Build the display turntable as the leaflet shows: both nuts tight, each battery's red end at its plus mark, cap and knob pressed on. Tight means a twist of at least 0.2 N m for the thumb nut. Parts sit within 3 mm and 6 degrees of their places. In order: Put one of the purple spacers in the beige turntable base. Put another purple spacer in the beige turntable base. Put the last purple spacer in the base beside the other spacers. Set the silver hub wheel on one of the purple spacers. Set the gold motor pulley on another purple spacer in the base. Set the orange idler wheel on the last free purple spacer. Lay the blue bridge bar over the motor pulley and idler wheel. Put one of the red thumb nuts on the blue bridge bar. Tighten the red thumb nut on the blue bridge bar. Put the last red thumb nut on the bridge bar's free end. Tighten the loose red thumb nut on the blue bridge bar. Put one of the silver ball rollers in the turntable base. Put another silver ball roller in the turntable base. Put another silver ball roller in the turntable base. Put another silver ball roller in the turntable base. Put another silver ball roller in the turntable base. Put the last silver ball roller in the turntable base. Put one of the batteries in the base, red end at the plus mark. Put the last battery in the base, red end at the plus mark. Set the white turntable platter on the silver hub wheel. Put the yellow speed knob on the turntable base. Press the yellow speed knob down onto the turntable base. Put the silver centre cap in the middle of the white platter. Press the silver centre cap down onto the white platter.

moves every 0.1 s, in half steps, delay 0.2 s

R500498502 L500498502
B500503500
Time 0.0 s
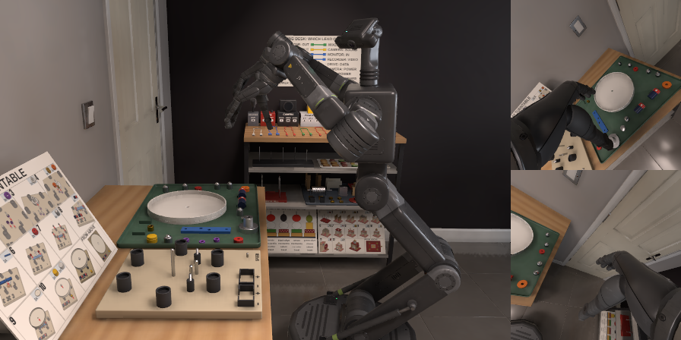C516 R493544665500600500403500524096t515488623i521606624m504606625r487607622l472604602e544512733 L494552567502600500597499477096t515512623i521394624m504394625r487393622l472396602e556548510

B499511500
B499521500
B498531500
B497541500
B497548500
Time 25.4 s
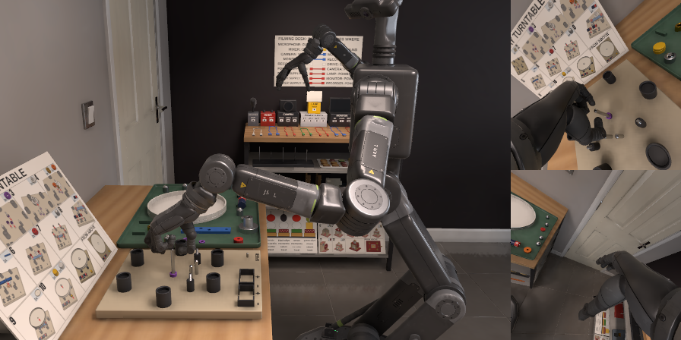C516 R534536680499600500403499524096t515488623i521606624m504606625r487607622l472604602e612527719 L453606467501600501600499501015t518474606i517432607m506456574r490460565l479461559e552576465

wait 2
L498492500
L498486500
L499474506
L501468516
L507472535
L514482554
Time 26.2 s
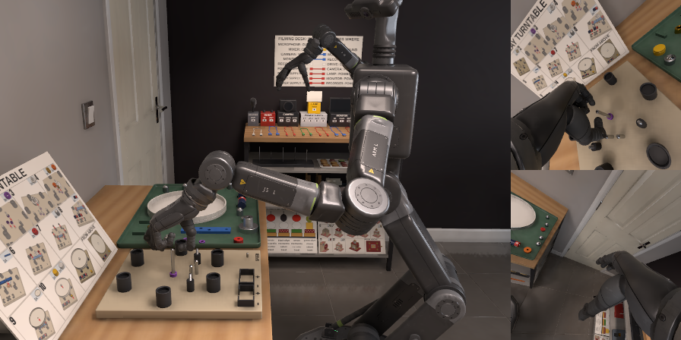C516 R534536680499600500403499524096t515488623i521606624m504606625r487607622l472604602e612527719 L453603468501600501600499501015t518474606i517432607m506456574r490460566l479461559e551574464

L518496574
L517504582
L514510587
L513510589
L515512589
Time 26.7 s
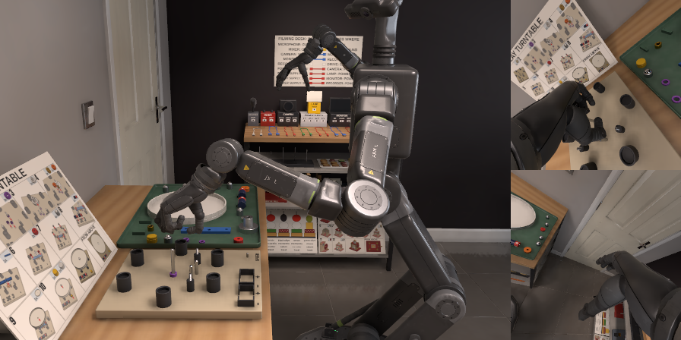C516 R534536680499600500403499524096t515488623i521606624m504606625r487607622l472604602e612527719 L457601485501600500600499501015t518474606i517432607m506456574r490460566l479461559e552578467

L514512587
L513514583
L513518579
L509528561
L504538542
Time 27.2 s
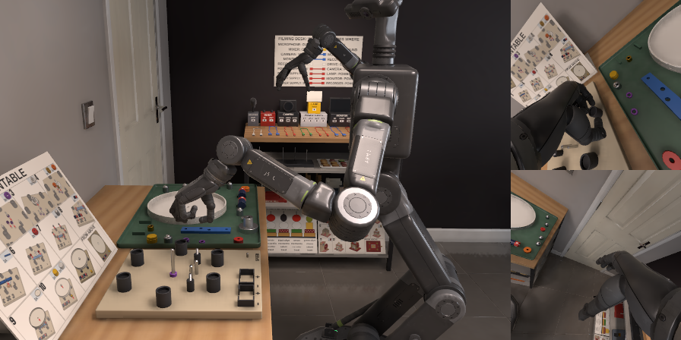C516 R534536680499600500403499524096t515488623i521606624m504606625r487607622l472604602e612527719 L461604507501600500600499501015t518474606i517432607m506456574r490460566l479461559e549584473

L503548526
L504552520
L505548513
L504542509
L501530506
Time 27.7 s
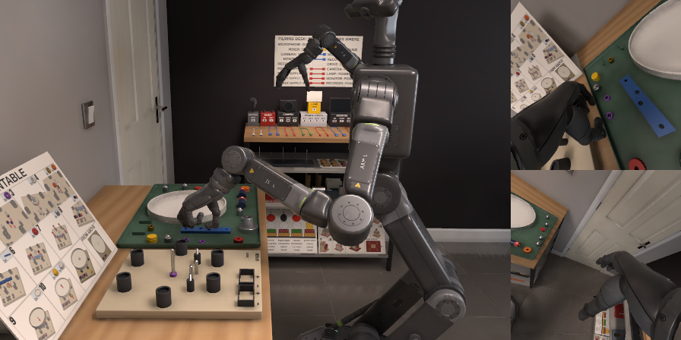C516 R534536680499600500403499524096t515488623i521606624m504606625r487607622l472604602e612527719 L462615516501600500600499501015t518474606i517432607m506456574r490460566l479461559e551590478

L501522504
L500514502
L500508500
hold
hold
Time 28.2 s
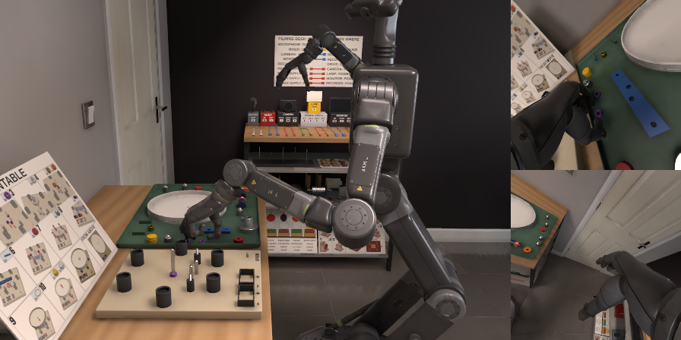C516 R534536680499600500403499524096t515488623i521606624m504606625r487607622l472604602e612527719 L463622518501600500600499501015t518474606i517432607m506456574r490460566l479461559e553591479

hold
hold
hold
L498500498
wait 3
L500500498
hold
L500504498
L498508498
L498510498
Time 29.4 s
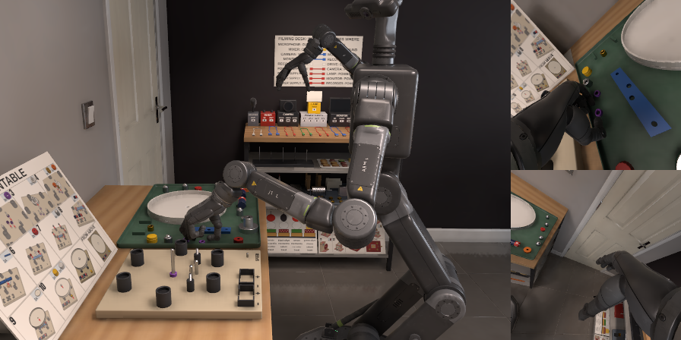C516 R534536680499600500403499524096t515488623i521606624m504606625r487607622l472604602e612527719 L463622517501600500600499501015t518474606i517432607m506456574r490460566l479461559e554591479

L498508498
L498508498
hold
L498502500
hold
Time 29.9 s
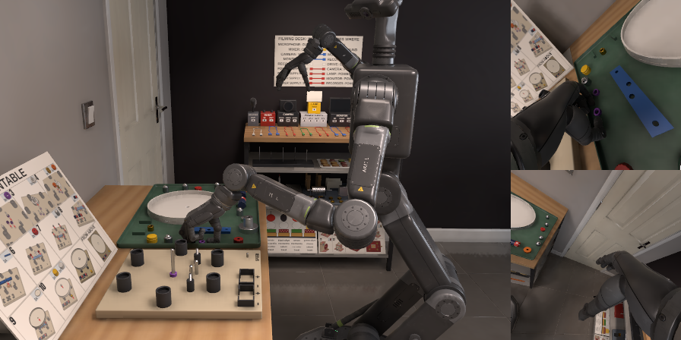C516 R534536680499600500403499524096t515488623i521606624m504606625r487607622l472604602e612527719 L463625517501600500600499501015t518474606i517432607m506456574r490460566l479461559e554592479

hold
Lt500497500i500502500
Lt500495500i501505500
hold
Li500505500
Li500504500
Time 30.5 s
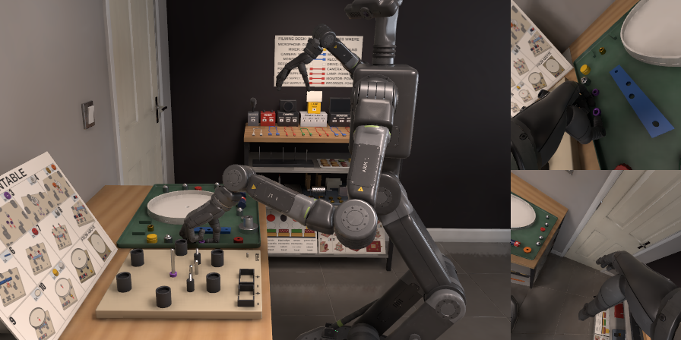C516 R534536680499600500403499524096t515488623i521606624m504606625r487607622l472604602e612527719 L462625517501600500600499501009t518470606i518436607m506456574r490460566l479461559e554592480

Lt500499500i500504500
Lt500498500i501505500
Lt500496500i501505500
Lt500500499i500501500
Lt500498498i500502498m500500499r500499499l500499499
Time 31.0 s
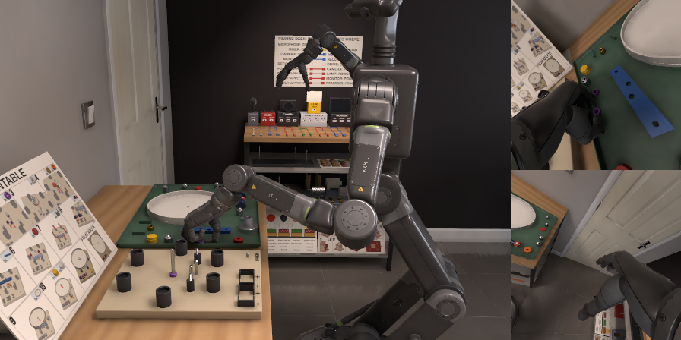C516 R534536680499600500403499524096t515488623i521606624m504606625r487607622l472604602e612527719 L462625517501600500600499501004t517468607i519441608m506456574r490460566l479461559e554592480

Lm500500497r500500497l501500497
Lt501496499i501503499l501500497
Lm500500497r500500497
Lm500500497r500500497l500500498
Lt500497499i500504498m500500497l500500498
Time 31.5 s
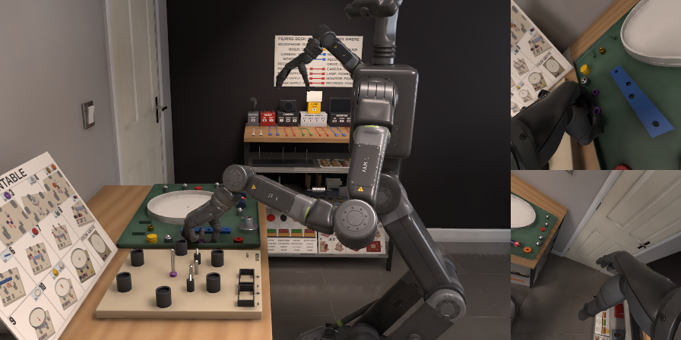C516 R534536680499600500403499524096t515488623i521606624m504606625r487607622l472604602e612527719 L462625517501600500600499501003t518467606i519441608m506456571r490460563l479461556e554592480

L498496502m500500497r500499497l500499498
L498492502
L498488502m500499498l500499499
L500484500
L500482500r500499499l500499499
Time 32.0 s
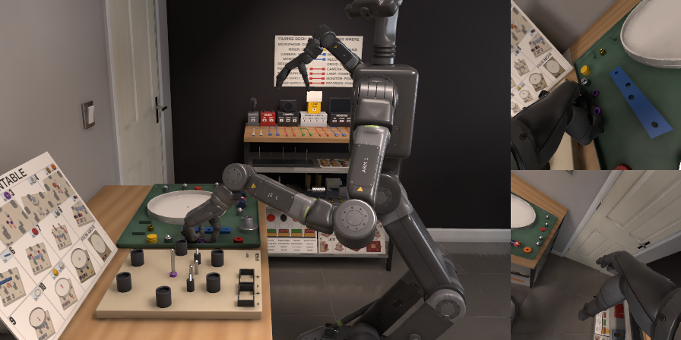C516 R534536680499600500403499524096t515488623i521606624m504606625r487607622l472604602e612527719 L462624517501600500600499501003t518467606i518442608m507456566r490459559l479460554e553592480

L500478498
L501474496500498500500
L502466489500494500500t500497498m500500499
L503456485500492500500r500499499
L504446477500488500500
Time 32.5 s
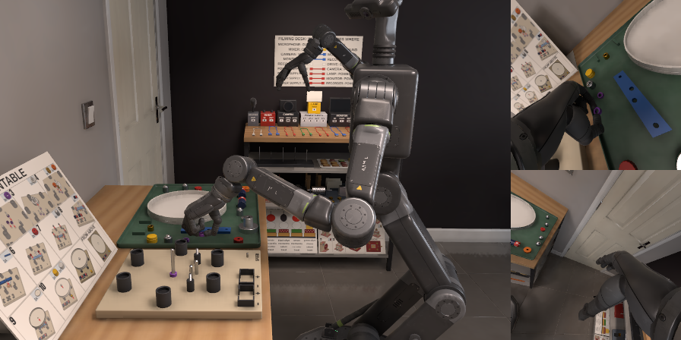C516 R534536680499600500403499524096t515488623i521606624m504606625r487607622l472604602e612527719 L463617516501600501600499503003t518467606i518441608m507455565r490458558l479459553e552590478

L504442467500486498500
L503450453500482498500
L507462440500476500500
L511476427500472500500
L511486417500470500500
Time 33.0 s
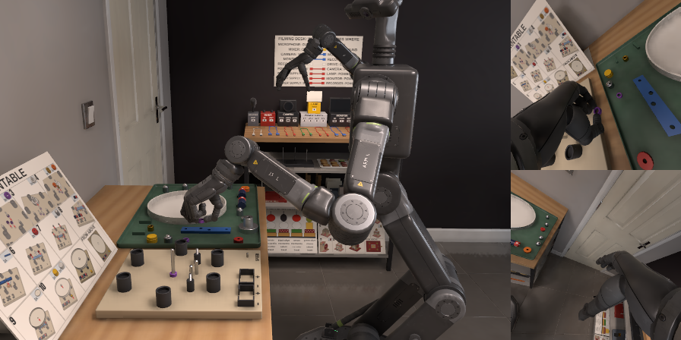C516 R534536680499600500403499524096t515488623i521606624m504606625r487607622l472604602e612527719 L464605506501600501598499518003t518467606i518441608m507455565r490458558l479459553e551587474

L512492412500470498500
L513496408500470498500
L510498411500472500500
L505504420498474500500
L500510433498480498500
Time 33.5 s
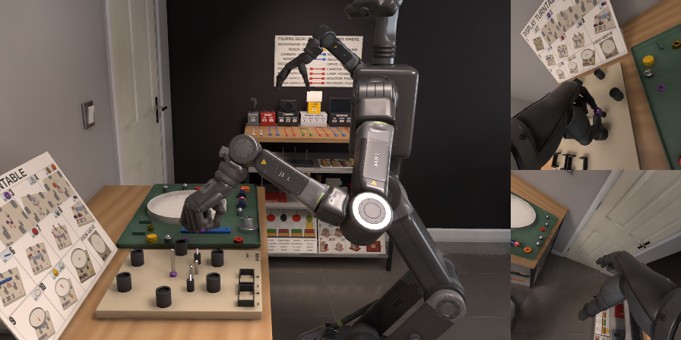C516 R534536680499600500403499524096t515488623i521606624m504606625r487607622l472604602e612527719 L468602484501600502590499543003t518467606i518441608m507455565r490458558l479459553e558585470

L494516446498486498500
L489520463
L491522475500498500500
L493520485
L495514495
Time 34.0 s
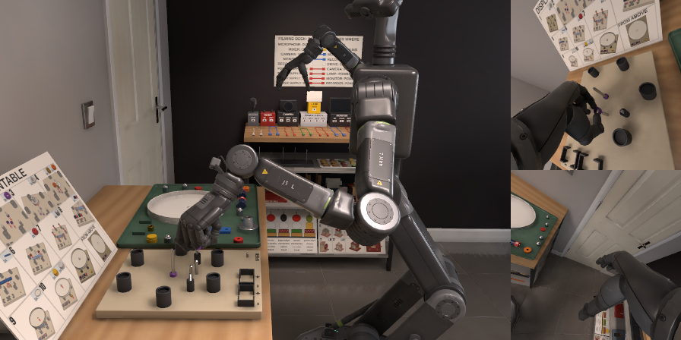C516 R534536680499600500403499524096t515488623i521606624m504606625r487607622l472604602e612527719 L467607471501600501585498552003t518467606i518441608m507455565r490458558l479459553e560585470

L496510501
L498506502
hold
hold
hold
